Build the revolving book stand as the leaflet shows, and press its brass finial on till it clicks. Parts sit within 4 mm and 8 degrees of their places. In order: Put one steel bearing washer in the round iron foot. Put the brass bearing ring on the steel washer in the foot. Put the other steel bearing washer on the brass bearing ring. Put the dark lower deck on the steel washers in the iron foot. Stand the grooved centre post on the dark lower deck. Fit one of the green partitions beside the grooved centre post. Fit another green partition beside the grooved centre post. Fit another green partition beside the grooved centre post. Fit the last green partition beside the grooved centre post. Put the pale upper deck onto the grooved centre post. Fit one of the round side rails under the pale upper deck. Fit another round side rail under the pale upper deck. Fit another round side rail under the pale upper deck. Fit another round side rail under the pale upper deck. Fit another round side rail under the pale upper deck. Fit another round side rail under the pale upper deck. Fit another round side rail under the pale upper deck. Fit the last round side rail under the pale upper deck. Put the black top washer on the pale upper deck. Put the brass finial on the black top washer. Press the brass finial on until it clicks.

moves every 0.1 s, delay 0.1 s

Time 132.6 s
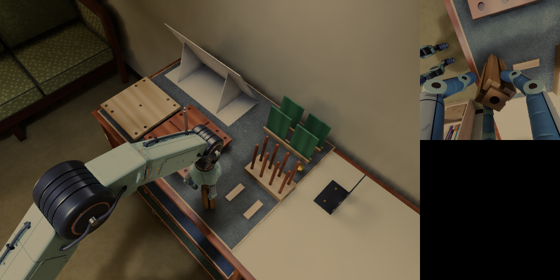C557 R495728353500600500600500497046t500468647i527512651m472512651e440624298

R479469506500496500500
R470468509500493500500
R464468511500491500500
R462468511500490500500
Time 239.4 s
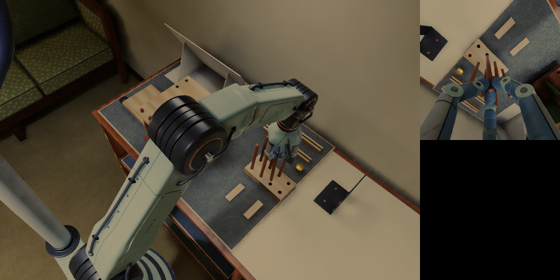C557 R547703371500600500415500552007t500490646i510506648m490506647e484604318

R459469507
R460468508
R462468509
R462468509
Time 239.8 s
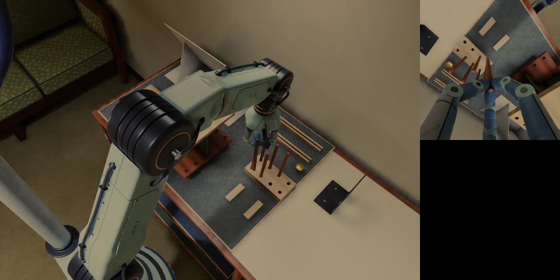C557 R532691373501600500415500552007t500490646i510506648m490506647e475598314

R461467510
R461467510
R462469511
R461470511
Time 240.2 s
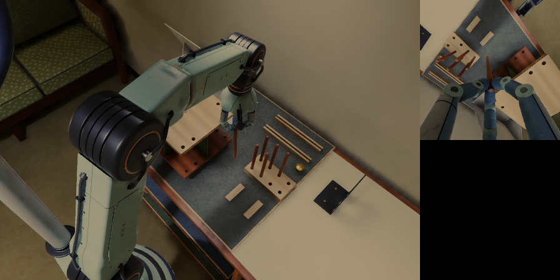C557 R513675378501600500415500552007t500490646i510506648m490506647e463592308

R460472512
R458475512
R458480513
R465488512
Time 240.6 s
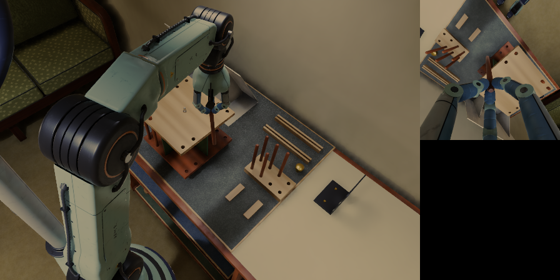C557 R495663383501600500415501552007t500490646i510506648m490506647e456590305

R474495509
R487499504
R496500501
hold
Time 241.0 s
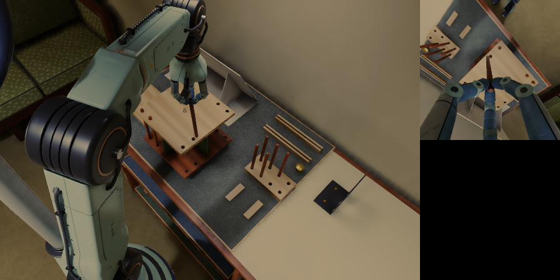C557 R485661386500600500415500552007t500490646i510506648m490506647e455590305

hold
R500503500501500503500
R500505500501500506500
R501505500
